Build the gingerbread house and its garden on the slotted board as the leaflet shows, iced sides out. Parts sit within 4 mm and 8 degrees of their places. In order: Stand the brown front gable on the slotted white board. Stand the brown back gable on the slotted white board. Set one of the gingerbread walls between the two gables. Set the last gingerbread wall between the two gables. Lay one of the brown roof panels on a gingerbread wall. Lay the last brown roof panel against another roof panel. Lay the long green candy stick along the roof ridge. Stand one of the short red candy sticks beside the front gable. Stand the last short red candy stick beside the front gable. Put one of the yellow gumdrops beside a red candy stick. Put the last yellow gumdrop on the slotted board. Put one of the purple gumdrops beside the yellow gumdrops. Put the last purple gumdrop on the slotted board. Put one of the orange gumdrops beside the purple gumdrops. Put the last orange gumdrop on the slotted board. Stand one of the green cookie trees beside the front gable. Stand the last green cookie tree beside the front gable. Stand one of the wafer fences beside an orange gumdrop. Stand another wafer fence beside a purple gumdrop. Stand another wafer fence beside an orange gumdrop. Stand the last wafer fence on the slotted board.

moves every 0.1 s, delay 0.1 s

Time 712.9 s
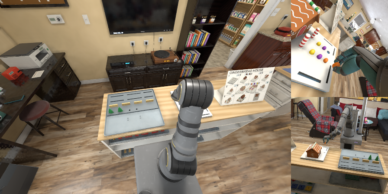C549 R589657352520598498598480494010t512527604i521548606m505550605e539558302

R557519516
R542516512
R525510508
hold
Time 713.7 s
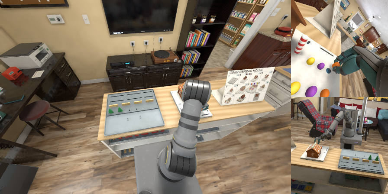C549 R612664358523597504597477491010t513527604i521549606m505550605e547567311

hold
R499500501
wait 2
R499505500501500500500
R498511500501500499500
R498514500501500498500t502514496
R499515500501500498500
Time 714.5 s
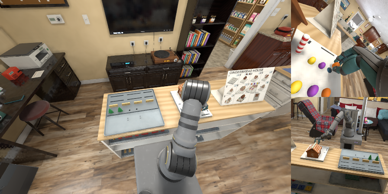C549 R612665358523597504597477491010t513527604i521549606m505550605e546567312

R500514500
R500512500t501510497i498492497m500497498
R499508501
R497504501
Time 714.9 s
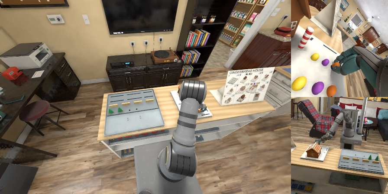C549 R611670358525597505597476491010t512527605i521549606m505550605e546570315

R496502501m500497499
R496502500500499501500
R499502500501500507500
R502502500501500515500t502511497m500495498
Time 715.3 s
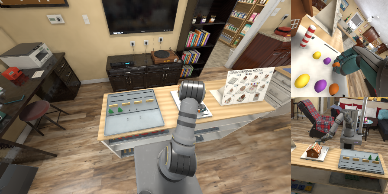C549 R611671358525597505597476491010t512527604i520549606m505551605e546571315

R504502500502500518500t503512497i498490497
R505502500502499518500t503512496i498489496m499493497
hold
R502501500501500507500i497489496
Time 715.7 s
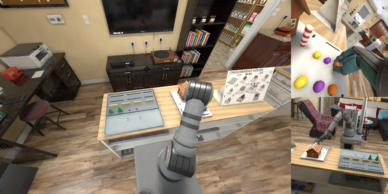C549 R611672358509599507599492491010t512528604i521549606m506551605e551569312

Rt502513496
hold
hold
hold
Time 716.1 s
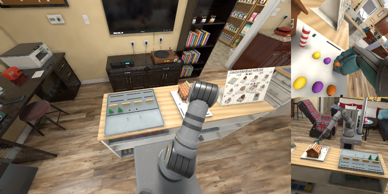C549 R611672358503600508600498491010t512528604i521549606m505550605e553568310

R500500501
R500500501499499500500
R501500501499499499500
Rt502508498i498493498m500496499
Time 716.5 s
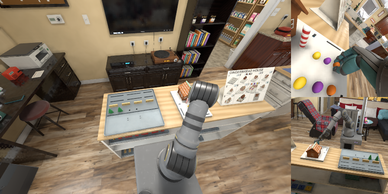C549 R612672358503600507600498491010t512527604i521548606m505550605e554568310

R501500500t501503499i499498499m500499499
Rt500499500i500501500m500501500
R500499500i500501500m500501500
R500496500t500498500i500502500m500502500
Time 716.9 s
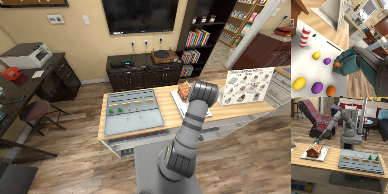C549 R612672358504600507600497491012t512526604i521550606m505551605e554568311

R500489500t500498500i500502500m500503500
R500481500t500495500i500507499m500506500
R500477500t501494500i500509499m500507500
R500477500t501496500i499507499m500504500
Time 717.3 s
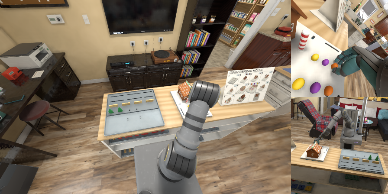C549 R612668358504600507600497491020t511522605i521555606m505556605e553567309

R500483500
hold
hold
Rm501501500
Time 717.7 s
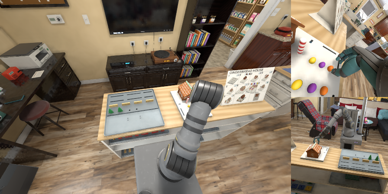C549 R612663358504600507600497491027t512520604i520560605m505559605e553564306

Ri500499500
hold
R498499501t500499500i500501500m500501500
R489496501i500501500e498496496
R477493501500499500500
R459489500499496500500
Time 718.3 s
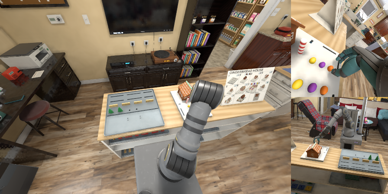C549 R611663358504600507600497491029t512519604i520560605m506560605e552563306

R443486500498492500500
R430487500495487500500
R422488500492483500500
R420491500489480499500
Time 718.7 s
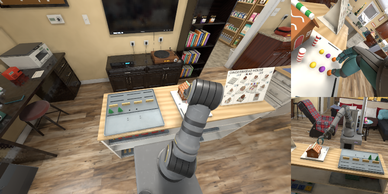C549 R595659358504600506600497499029t512519604i520560605m505560605e546559301

R420492501487478498500
R421493501485476497500
R423494501484474496500
R423495500485473495500
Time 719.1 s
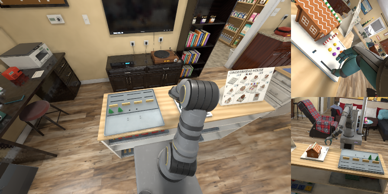C549 R570656358506600494597496522029t512519604i520560605m505560605e538555297

R424496501486472495500e484500500
R424496501489472495500e485501501
R424497500491471495500
R424497499494470496500
